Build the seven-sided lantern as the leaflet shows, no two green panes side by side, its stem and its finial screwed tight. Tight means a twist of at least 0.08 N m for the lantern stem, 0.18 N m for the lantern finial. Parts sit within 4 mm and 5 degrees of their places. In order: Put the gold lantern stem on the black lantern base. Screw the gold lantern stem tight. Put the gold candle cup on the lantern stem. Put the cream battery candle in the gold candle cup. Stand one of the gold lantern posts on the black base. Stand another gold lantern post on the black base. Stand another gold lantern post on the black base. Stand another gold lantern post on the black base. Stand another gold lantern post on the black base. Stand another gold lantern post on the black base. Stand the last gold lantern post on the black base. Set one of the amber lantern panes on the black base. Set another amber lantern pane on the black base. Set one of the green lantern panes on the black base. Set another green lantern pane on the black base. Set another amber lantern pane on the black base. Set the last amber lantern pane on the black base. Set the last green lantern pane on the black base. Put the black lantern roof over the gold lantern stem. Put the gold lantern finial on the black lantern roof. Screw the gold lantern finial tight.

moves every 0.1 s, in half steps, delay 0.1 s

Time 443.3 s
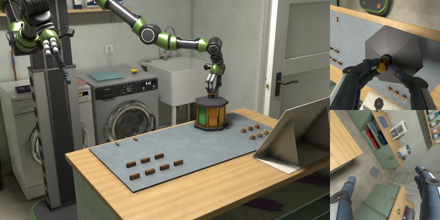C519 R417556521540559430494426433126t500425646i512574647m488574647e353549615 L561628701476595479571532563014t500515644i512482647m488485646e478555724

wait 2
Lt500488495i500515494m500510496
Lt500496499i500505499m500503499
Lt500501500i500499500m500499500
Lt500502500i500498500m500498500
L490498503t500504500i500497500m500497500
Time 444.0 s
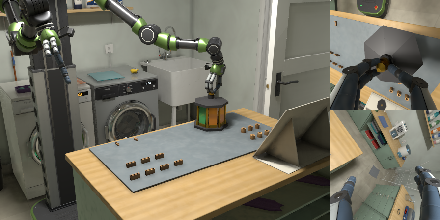C519 R417556521540559430494426433126t500425646i512574647m488574647e353549615 L561628702476595479572532562017t500516644i512480648m488483646e478555724

Lt500504500i500496500m500497500
L492498501498500501500t500509501i500493500m500491500
L496496499t500509501m500490500
Li500497499
Lm500498500
